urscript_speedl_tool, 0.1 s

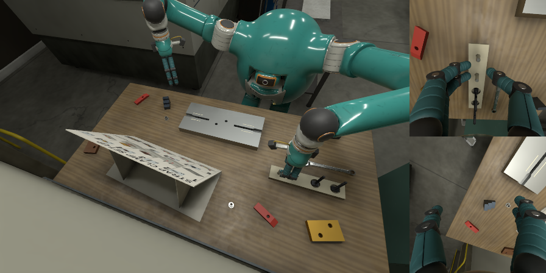R -192 499 667, 0 100 0, 20 0 -98, 126, tips 0 -75 146, 12 74 147, -12 74 147. L 216 577 236, 0 100 0, 33 0 94, 27, tips 0 24 146, 12 -20 147, -12 -20 147. Base. Camera 660, -8 84 54, 100 9 0

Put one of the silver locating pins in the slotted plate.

speedl(in_tool([0.000, 0.000, 0.000, 0.00, 0.00, 0.00]), a=5) # right
rq_move(0) # right
set_thumb([0.000, 0.000, 0.000]) # right
set_index([0.000, 0.000, 0.000]) # right
set_middle([0.000, 0.000, 0.000]) # right
speedl(in_tool([0.000, 0.000, 0.000, 0.00, 0.00, 0.00]), a=5) # left
rq_move(223) # left
set_thumb([0.000, 0.065, 0.035]) # left
set_index([0.000, -0.078, 0.028]) # left
set_middle([0.000, -0.078, 0.028]) # left
set_base([0.000, 0.000, 0.00])
